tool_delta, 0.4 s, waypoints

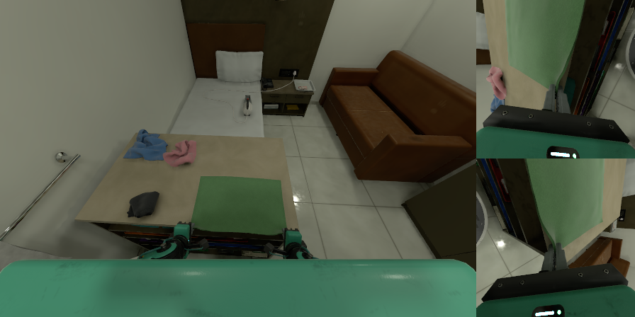R 191 690 185, 4 73 68, 4 -68 73, 3. L -194 690 206, 4 74 67, -5 67 -74, 4. Base. Head 0 50. Camera 1505, 0 77 64, 100 0 0

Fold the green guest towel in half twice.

R500510493501500500497 L500489494499501501501 B500500500 E500499
